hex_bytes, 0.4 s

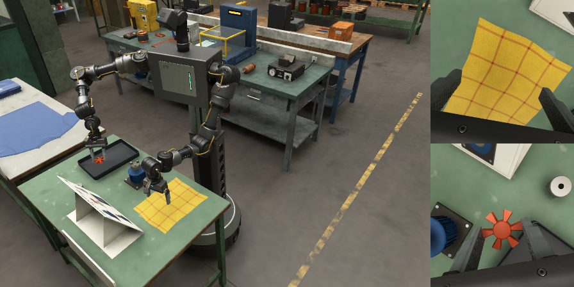R -710 1106 1374, 2 94 -33, -100 0 -7, 53. L -333 1137 1085, 0 100 0, -89 0 46, 110. Base. Camera 1289, -3 60 80, 100 4 0

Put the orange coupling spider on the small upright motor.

8953538178928066708F0800800800800800800000800800800
